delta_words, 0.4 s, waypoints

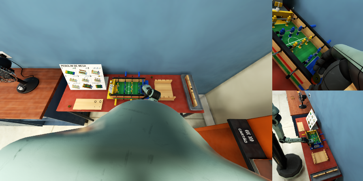R 89 836 400, 0 100 0, -24 0 97, 39, tips 19 27 149, 31 85 150, 8 86 150, -13 48 80. Base. Head 10 62. Camera 945, 0 88 47, 100 0 0

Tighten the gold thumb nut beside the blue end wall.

R right 2 ccw 34t500500500i500501500m500500500r500500499 B500500500 E500500
